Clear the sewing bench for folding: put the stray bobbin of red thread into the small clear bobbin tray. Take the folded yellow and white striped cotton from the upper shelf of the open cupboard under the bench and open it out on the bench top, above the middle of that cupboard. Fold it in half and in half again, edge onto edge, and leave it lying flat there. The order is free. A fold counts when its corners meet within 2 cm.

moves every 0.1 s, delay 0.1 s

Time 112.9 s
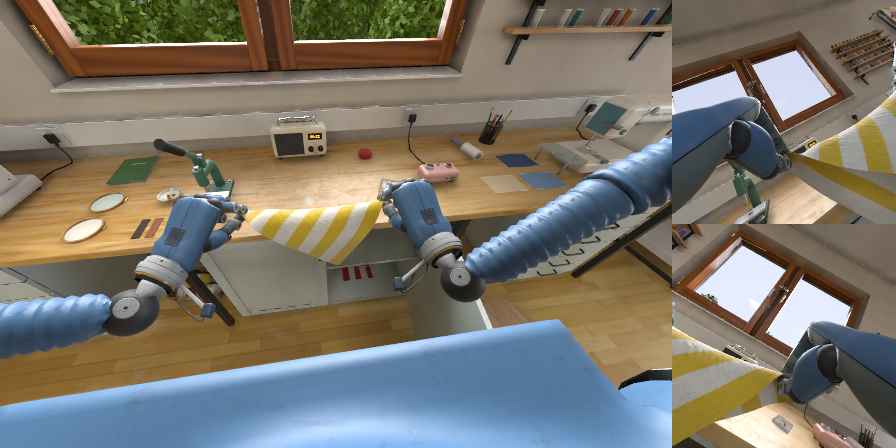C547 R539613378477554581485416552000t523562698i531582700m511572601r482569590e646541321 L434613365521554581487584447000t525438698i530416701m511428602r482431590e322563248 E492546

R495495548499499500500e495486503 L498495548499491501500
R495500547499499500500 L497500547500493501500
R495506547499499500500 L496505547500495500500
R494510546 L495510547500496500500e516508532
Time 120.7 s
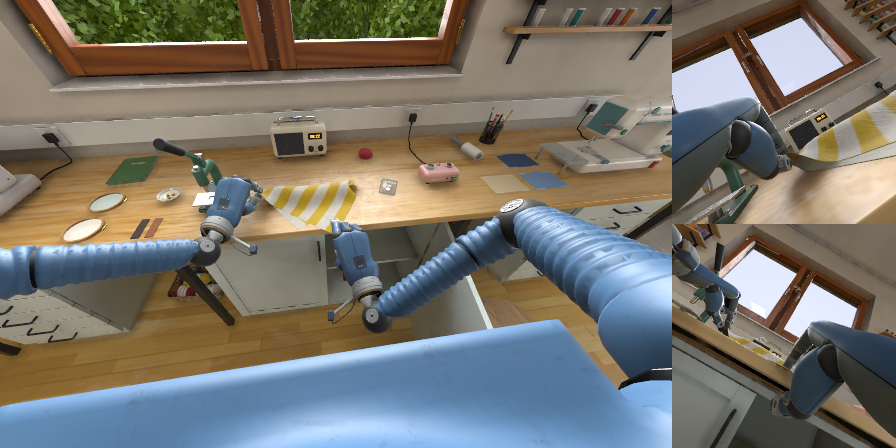C547 R503657377477548585488412547042t526529698i526623700m511570619r482565607e609593330 L429637416511556582493583445000t525438698i530416701m511428602r482431590e343575282 E492546

R501490494
R501490498i500499500
R501492499t500508499i500496500
R501494500502500500500
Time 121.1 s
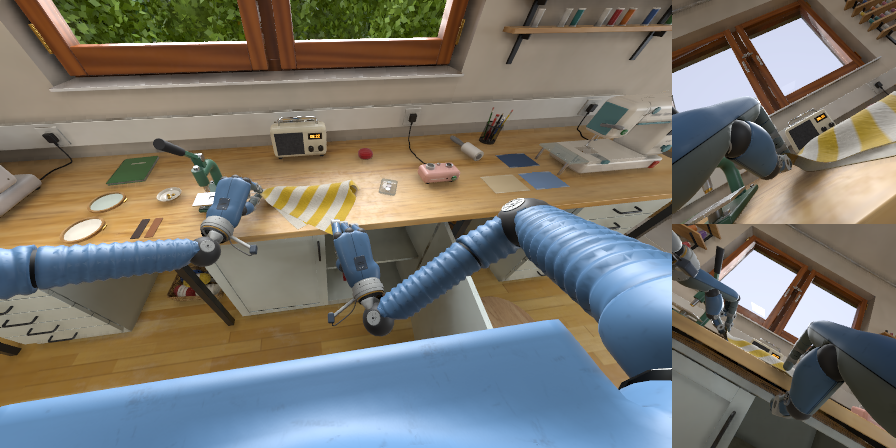C547 R503655375477549584488413547041t526529698i526621699m511570619r482565607e610592330 L429637416511556582493583445000t525438698i530416701m511428602r482431590e343575282 E492546

R500494500503500501500t500508500i500496500
R500494500505500501500t500505500i500496500
R499493500506500502500t500505500i500496500
R499492501506500502500t500505500i500496500e499508496
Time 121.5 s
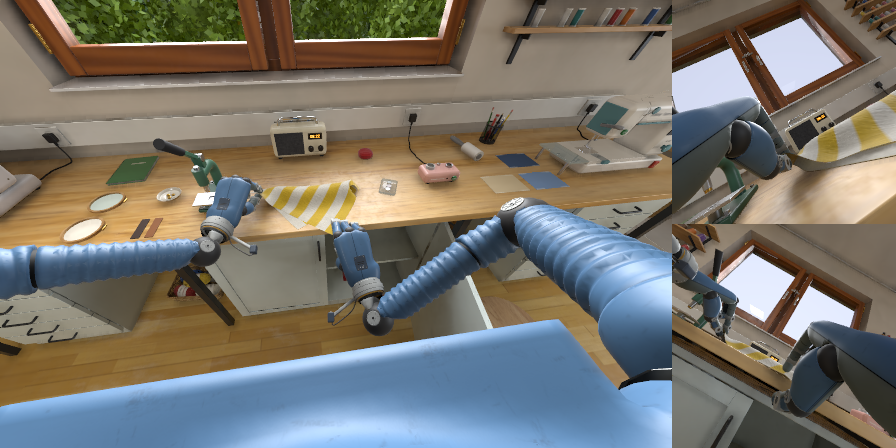C547 R503653376477546586488411544029t526538698i527616699m511570619r482565607e609592330 L429637416511556582493583444000t525438698i530416701m511428602r482431590e343575282 E492546

R499492501506500502500i500496500e502511494
R500492502506500502500t500503500i500496500e504512492
R499493501507500502500t500503500i500496500e504513492
R499493501506499502500t500503500i500496500e504512492
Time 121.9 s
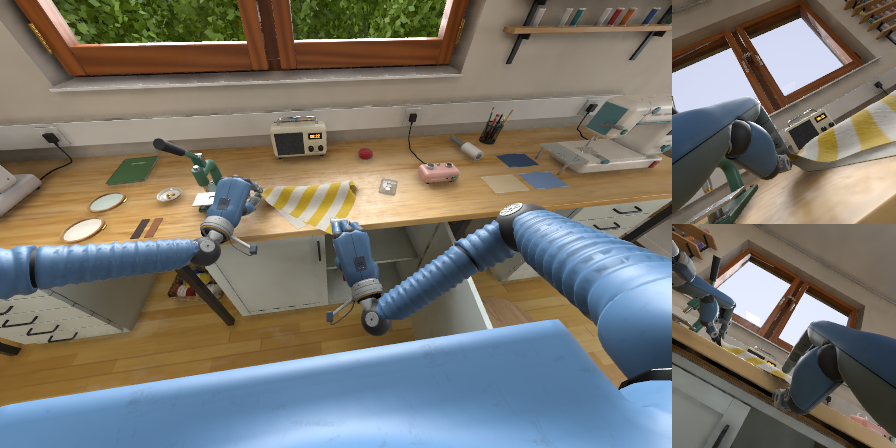C547 R503650377477539589490408538022t526543698i527612700m511570619r482565607e609595329 L429637416511556582493583444000t525438698i530416701m511428602r482431590e343575282 E492546

R500495500505499502500t500503500i500496500e505511492
Rt500503500i500496500e504508494
Rt500503500i500496500
R501498499501500500500t500503500i501496500
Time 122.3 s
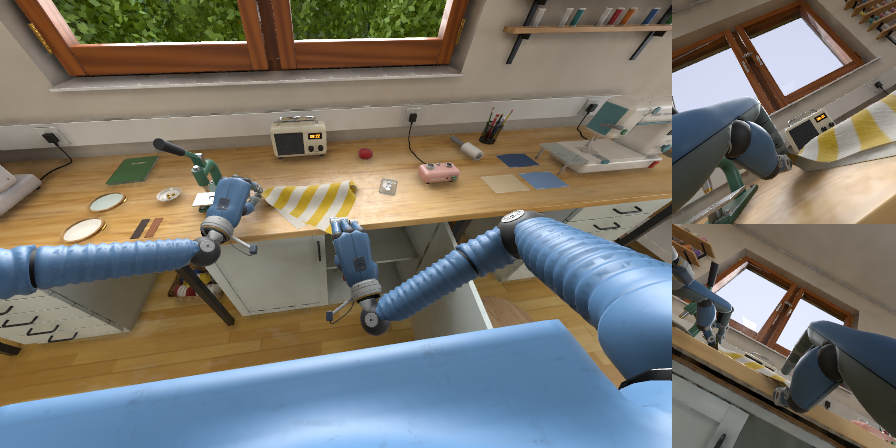C547 R502649377475535591491406533016t526547698i528607700m511570619r482565607e611598326 L429637416511556582493583445000t525438698i530416701m511428602r482431590e343575282 E492546

Rt500503500i501495500
Rt500503500i500496500
Rt500503500i500496500
Rt500503500i500496500
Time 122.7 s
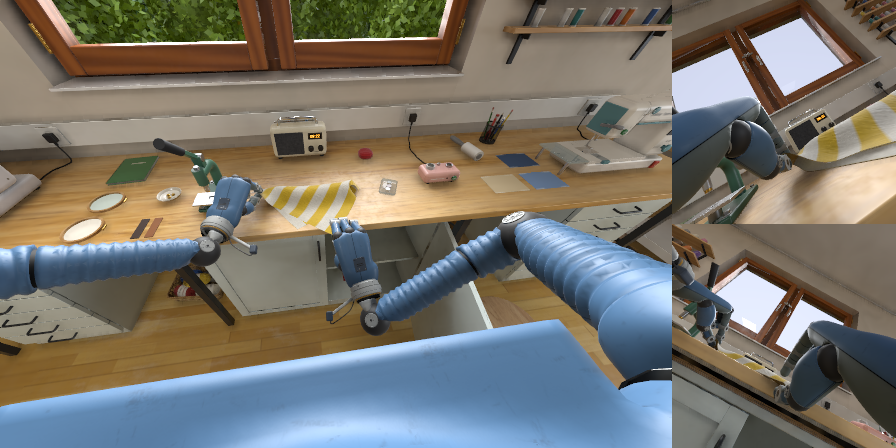C547 R502649377476534591491406533009t527551698i528602700m511570619r482565607e611599326 L429637416511556582493583445000t525438698i530416701m511428602r482431590e343574282 E492546

Rt500503500i501495500
Rt500503500i501495500
Rt499504500i500495500
Ri500496500
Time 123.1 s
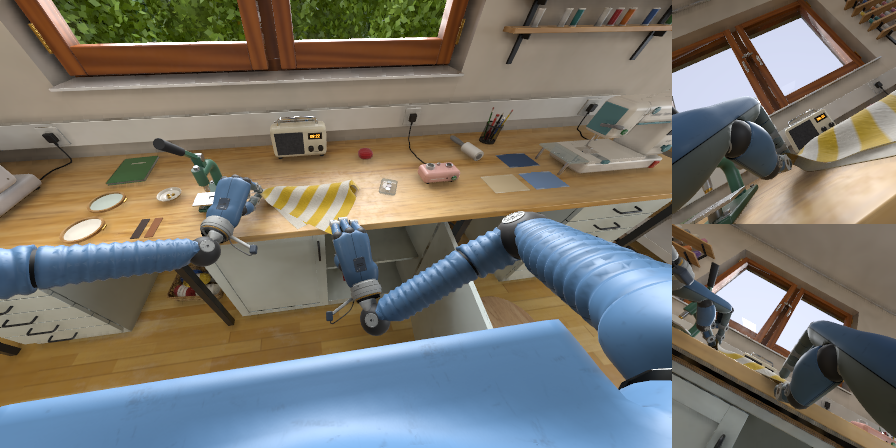C547 R502649377476534591491406533003t527554698i529596700m511570619r482565607e611599326 L429637416511556582493583445000t525438698i530416701m511428602r482431590e343574282 E492546

Rt500504500i501495500
Rt500504500i500495500
Rt500504500i500495500
Rt500504500i501495500
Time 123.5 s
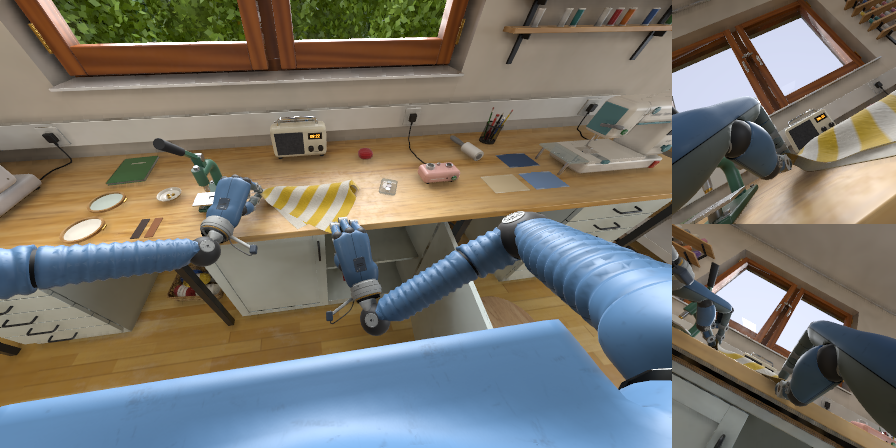C547 R502649377476534591491406533000t526559698i530590700m511570619r482565607e611599326 L429637416511556582493583445000t525438698i530416701m511428602r482431590e343574282 E492546

Rt500504500i501495500
Rt500505500i501494500
Rt500506500i501493499
R501498500t500505498
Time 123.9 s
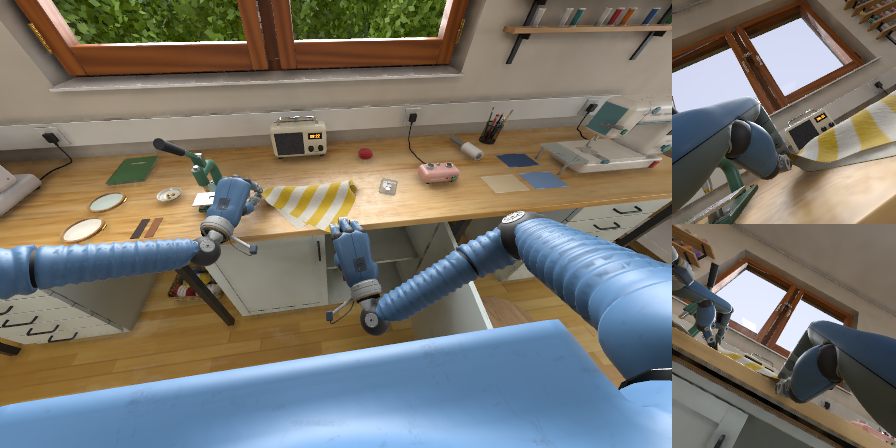C547 R502649377476534591491406533000t526560699i530587701m511570619r482565607e611599326 L429637416511556582493583445000t525438698i530416701m511428602r482431590e343574282 E492546

R501493500499500500500t502519494i503481494m500500497r500500497 L501495499
R502485500498499499500t503531489i505470488m500499495r500500495 L502492499
R502474500496497499500t504537486i507464485m500499495r500500495 L502485500
R503464501494496498500m500500495r500500495 L503480500
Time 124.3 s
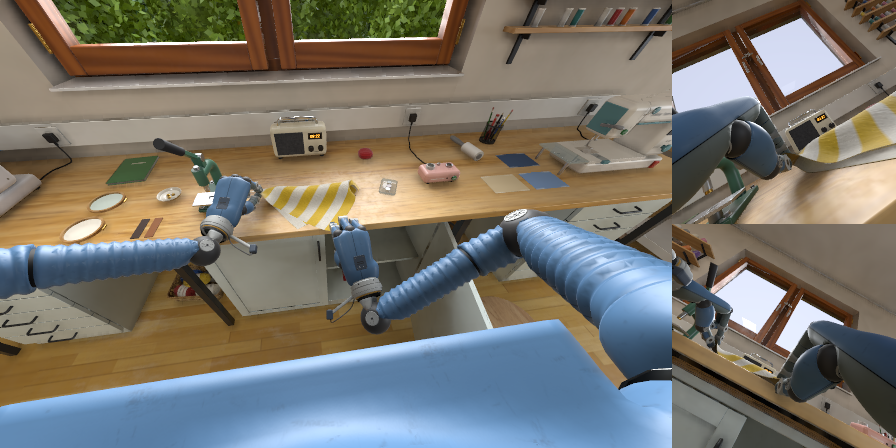C547 R502646377475535590491406534000t527563699i532585701m511570615r482565603e612598326 L429636416511556582493583445000t525438698i530416701m511428602r482431590e342574282 E492546

R505456506493495498500m500500495r500500495e529459506 L504474502
R509452513493495498500m500500495r500501495e535453504 L506469503
R513450522494494498500m500500495r500501496e540447501 L508463507500501500500
R517449530495493499500m500500495r500501496 L509457511
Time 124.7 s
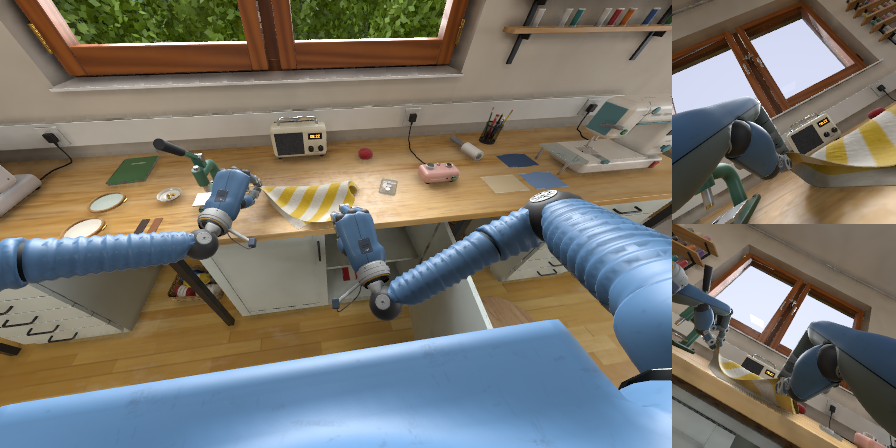C547 R504634380472543586486410540000t526563699i530584701m511570609r482565597e620586328 L430629417511556582493583444000t525438698i530416701m511428602r482431590e341571282 E492546

R519448537496492499500m500500495r500501496 L511455513500502500500e501483507
R520448540497492499500m500501496r500501496 L512453514
R521448541497493499500r500502497 L512453514
R522448541497493499500m500502498e539448481 L512453514500501500500
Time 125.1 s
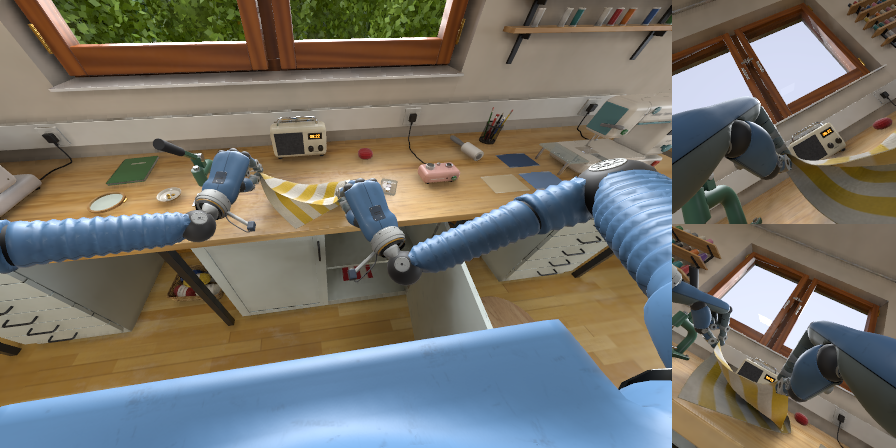C547 R509619391466548581481412544000t526563699i530584701m511570603r482567591e633567327 L433615421513556582492583444000t525438698i530416701m511428602r482431590e341565284 E492546

R522448542496493499500r499502499e535451479 L512453514500502500500
R521448542496493498500e532455478 L511454515
R520449543497494498500 L510455516
R518451543497494499500 L509457517500501500500
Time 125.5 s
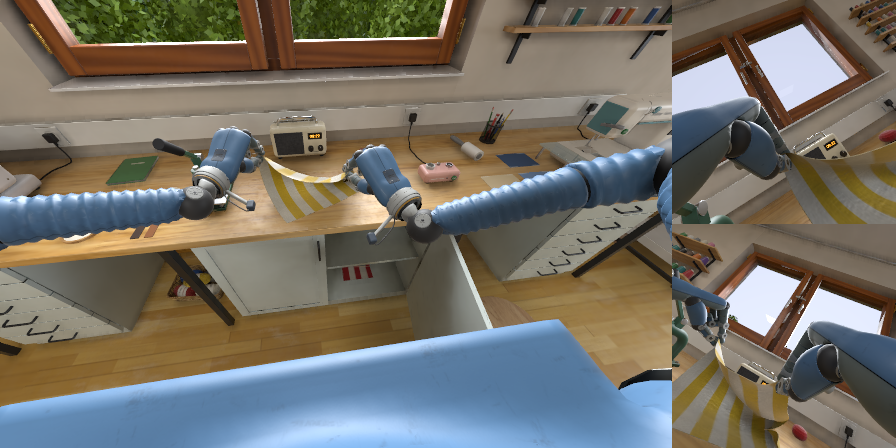C547 R515603404461552576476415546000t526563699i530584701m511572601r481569590e645550320 L437601426514557581491582444000t525438698i530416701m511428602r482431590e341557287 E492546

R517453544498494499500 L509458517
R516455545498495499500 L508460518500501500500
R515456546498496499500 L507460520e511481514
R513458547498496499500 L506461521e511484514
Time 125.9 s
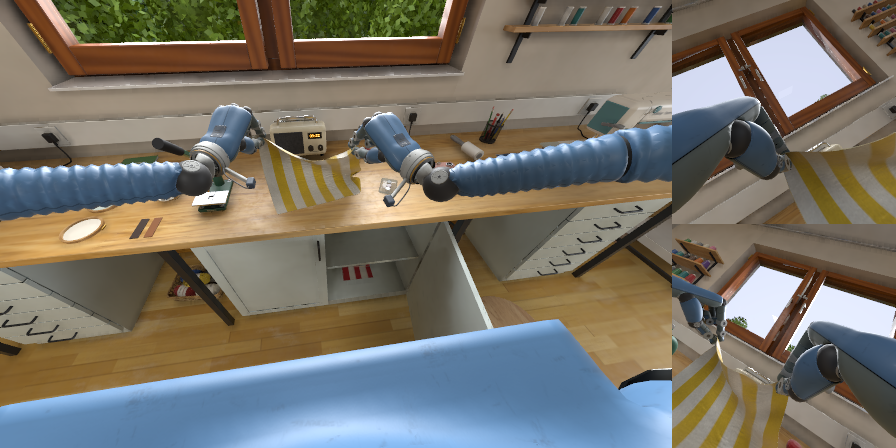C547 R520589418457555571471417547000t526563699i530584701m511572601r481569590e651539314 L440588432515557581490582443000t525438698i530416701m511428602r482431590e343549290 E492546

R511460548499496500500e496488503 L505461523
R510461549499497500500e493492506 L505463524
R509464550500497500500e488497511 L505464526
R508465551 L504466528
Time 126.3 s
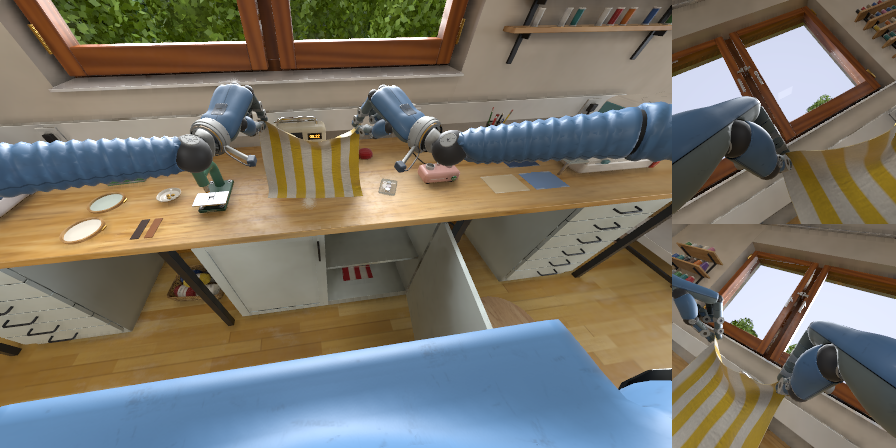C547 R523578433453558567468418548000t526563699i530584701m511572601r481569590e652533313 L442578440515558580490582443000t525438698i530416701m511428602r482431590e347543293 E492546

R506467552501498500500 L503467529501501500500
R505468552501499500500 L502469529
R504469553501499500500 L500470529
R503470552501499500500 L500471529
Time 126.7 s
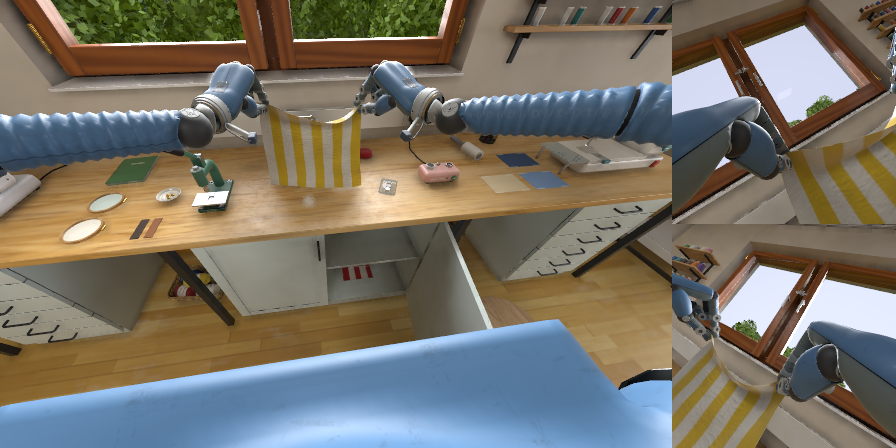C547 R525568449451558565466419547000t526563699i530584701m511572601r481569590e648532316 L443568449516558580489582443000t525438698i530416701m511428602r482431590e351537298 E492546

R503474548 L500475527
R502479542501500501500 L500480524
R501483537502500501500 L499484521e519500516
R500487533 L498487520e518505516
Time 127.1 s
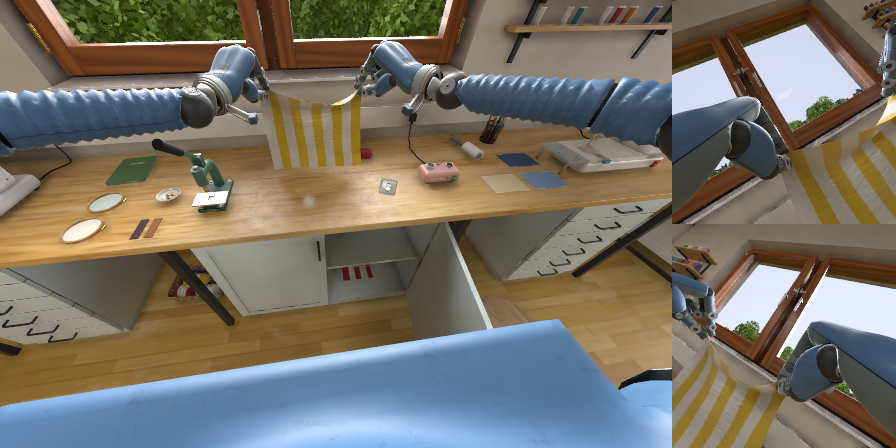C547 R525560464450559563464419546000t526563699i530584701m511572601r481569590e641536322 L444561458516558580489582443000t525438698i530416701m511428602r482431590e357532301 E492546

R501491532 L497489522e519505516
R502493531 L497490524e521505517
R501496531e460552520 L496492526e523506518
R500498530 L497494526e524510519
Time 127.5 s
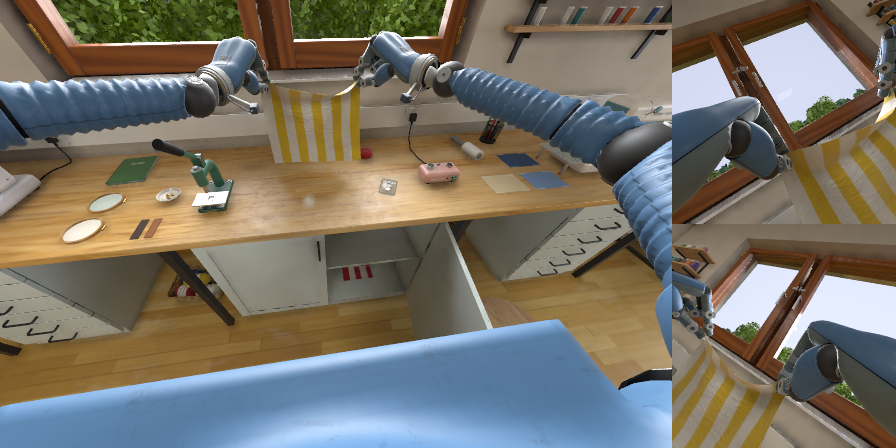C547 R525557474449558563463419545000t526563699i530584701m511572601r481569590e634551327 L443558466516558580489582443000t525438698i530416701m511428602r482431590e361531305 E492546

R498499525 L496496523e522512517
R497500518 L497497517e520512516
R497500510 L496499509e514511511
Le511509509
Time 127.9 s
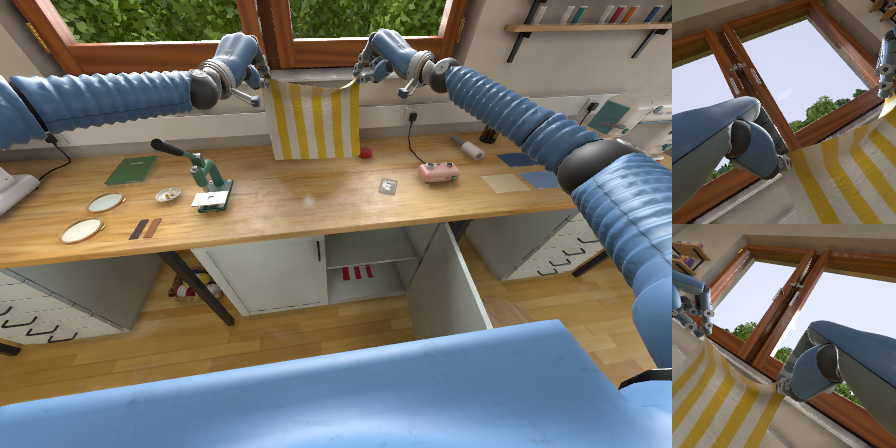C547 R525557482449558564464418545000t526563699i530584701m511572601r481569590e625561331 L443557473516558580489582443000t525438698i530416701m511428602r482431590e366532308 E492546

hold
L499498499500499500500
hold
hold
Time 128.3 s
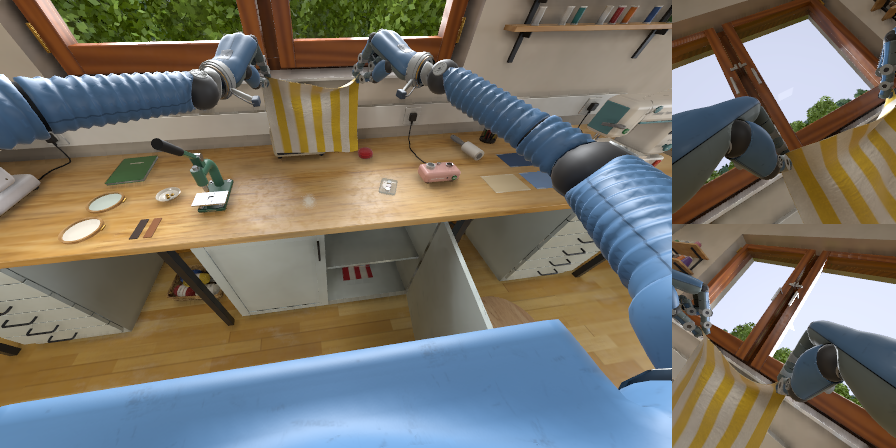C547 R525557483449557565465418545000t526563699i530584701m511572601r481569590e623562332 L442557474516557580489582444000t525438698i530416701m511428602r482431590e367532309 E492546

hold
L499498498
hold
hold
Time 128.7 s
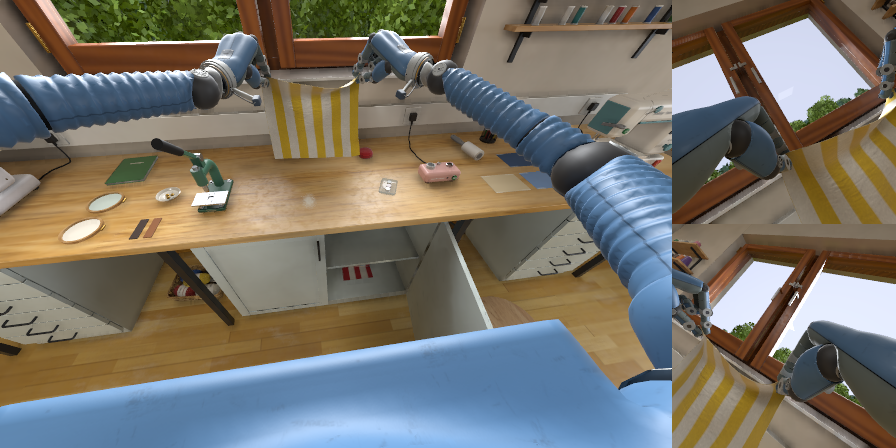C547 R525557484449557565465418545000t526563699i530584701m511572601r481569590e623562332 L442557474515558580489582443000t525438698i530416701m511428602r482431590e368531309 E492546

L498497497
hold
hold
hold
